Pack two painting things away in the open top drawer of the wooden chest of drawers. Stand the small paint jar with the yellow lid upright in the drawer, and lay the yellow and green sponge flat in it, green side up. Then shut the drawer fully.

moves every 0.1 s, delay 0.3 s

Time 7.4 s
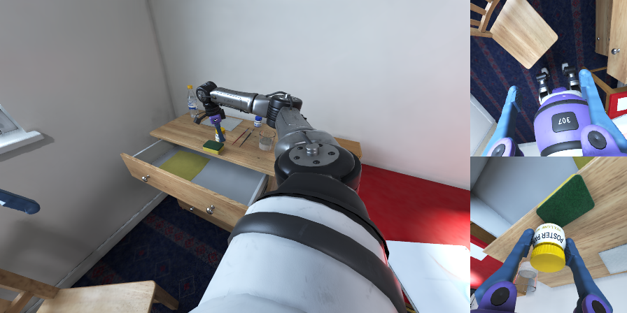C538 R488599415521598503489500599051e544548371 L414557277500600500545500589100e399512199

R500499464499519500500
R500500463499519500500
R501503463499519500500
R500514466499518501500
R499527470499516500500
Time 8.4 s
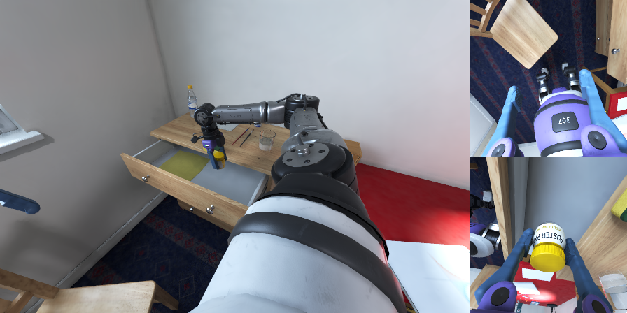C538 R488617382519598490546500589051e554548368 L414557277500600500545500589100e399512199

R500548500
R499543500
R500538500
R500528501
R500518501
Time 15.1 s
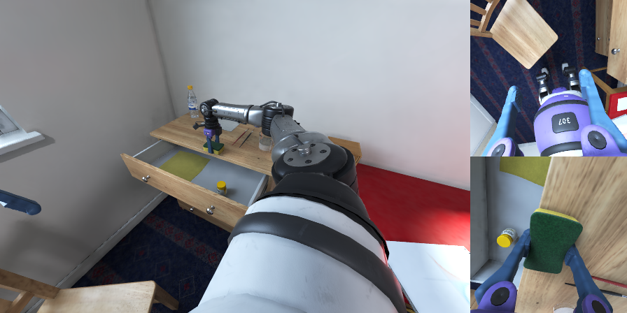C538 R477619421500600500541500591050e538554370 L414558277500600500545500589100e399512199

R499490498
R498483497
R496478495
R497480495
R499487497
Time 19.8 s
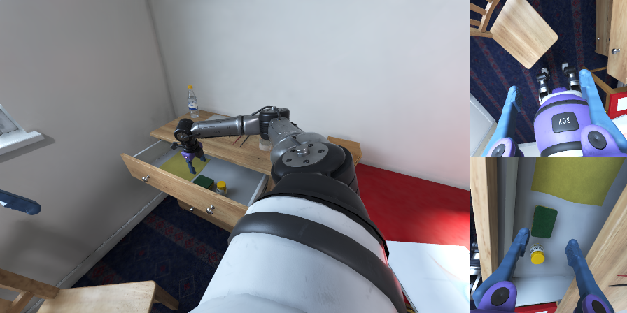C538 R458620391505596526546474585053e533557370 L414558277500600500545500589100e399512199

R466504463515500496500
R467509466516500496488e447507484
R474523476515500497500e453500484
R483538488514500497500e461501483
R490546499511500498500e472511483
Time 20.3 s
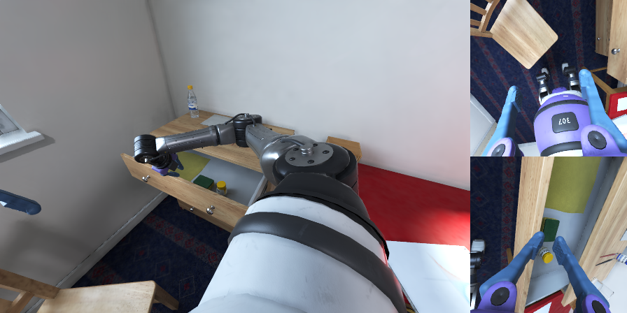C538 R441617374511585551543450575017e512563366 L414558277500600500545500589100e399512199

R494546505508499499500e482519484
R498538505506499499500
R500525503504499499503
R501513501501500500503
R501505500500500500503
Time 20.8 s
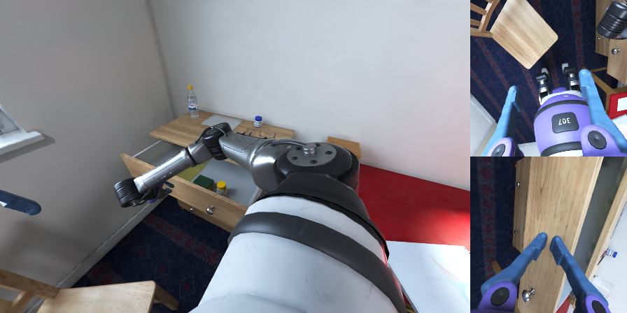C538 R432638369516569571540430559008e491569355 L414558277500600500545500589100e399512199

R500500500500500500496
hold
hold
hold
hold
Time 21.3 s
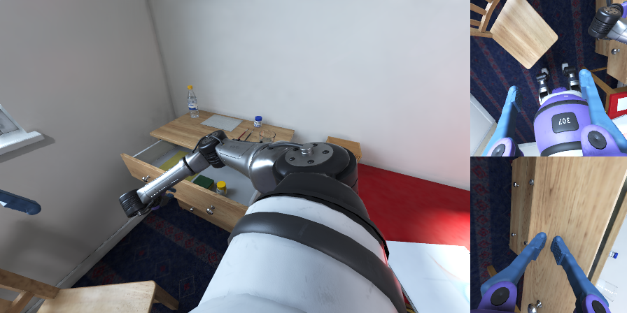C538 R432643369516567573539428557010e490571354 L414558277500600500545500589100e399512199

R503500504
R505500509
R507501513
R509501515
R511500519
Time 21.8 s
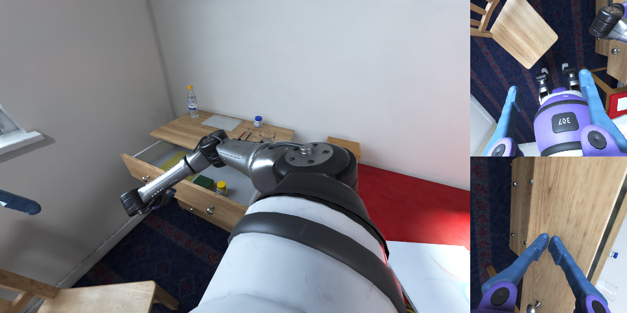C538 R433643371516567573539428557002e491571354 L414558277500600500545500589100e399512199

R514501526
R520501538
R523501544
R524501547
R524501547
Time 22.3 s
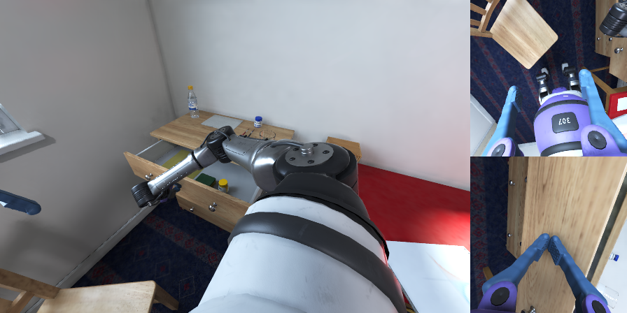C538 R438643381515568572539429558000e498569360 L414558277500600500545500589100e399512199

R524501547
R524501547
R524501546
R524501543
R520501538
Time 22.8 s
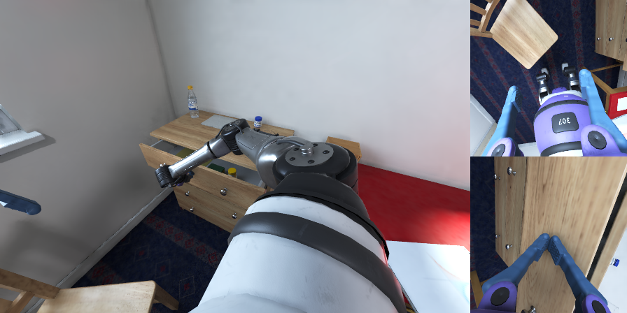C538 R449643403516567572539429558000e510566365 L414558277500600500545500589100e399512199

R517501532
R513501525500500500500
R511501520
R509501516
R507501513
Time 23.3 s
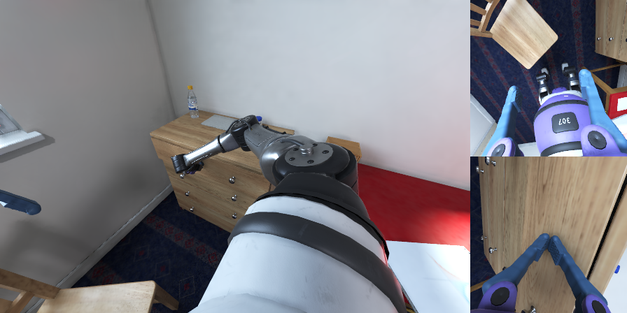C538 R457643419516567572539429558000e515564367 L414558277500600500545500589100e399512199

R506501510
R505501508
hold
hold
R501501501501500500508
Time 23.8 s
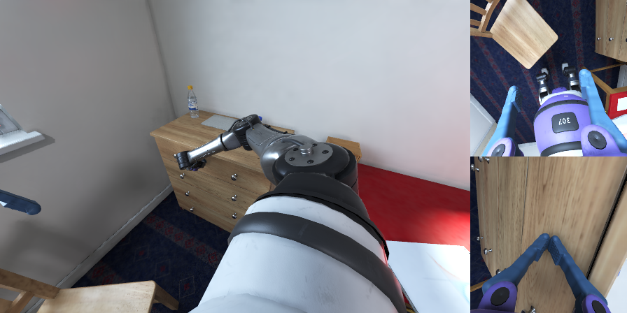C538 R460643423515568572539429558000e517564368 L414558277500600500545500589100e399512199

R496501492501500500537
R489496476e493497499
R484489463500500500540e491495500
R482485458500500500540
R484484461500500499540
R487486470500500500525
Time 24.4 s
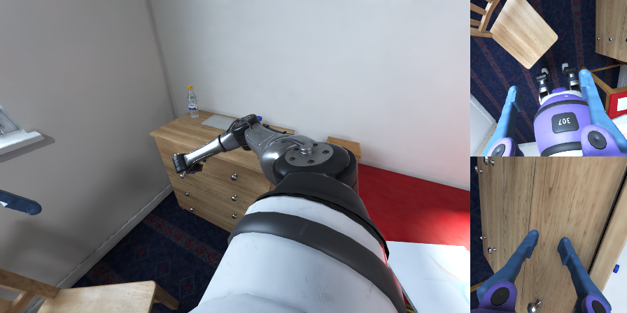C538 R455641413515567573539429558053e515563367 L414558277500600500545500589100e399512199

R492490479
R496494490
R498498497
hold
hold
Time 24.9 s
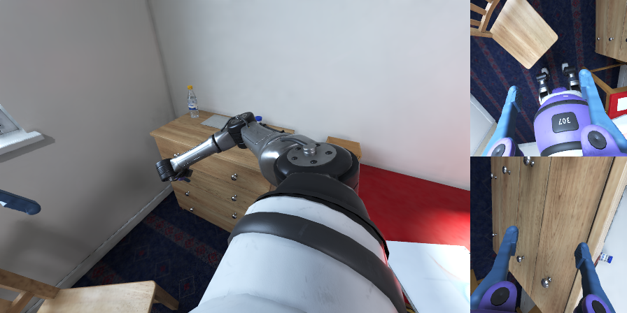C538 R450635399515567573539428558100e512562367 L414558277500600500545500589100e399512199

hold
hold
hold
hold
hold
